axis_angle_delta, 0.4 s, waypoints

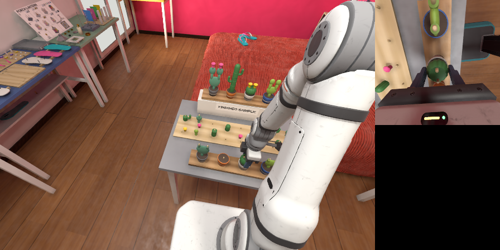R 392 -41 80, 0 -1 -100, -100 2 0, 54. Base. Camera -1 162 752, 63 10 -77, 16 -99 0

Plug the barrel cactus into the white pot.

position: 0.1 0.0 0.0; rotation: 0.40 0.21 -0.89 0.8; gripper: 6.7
base: 0.0 0.0 0.0
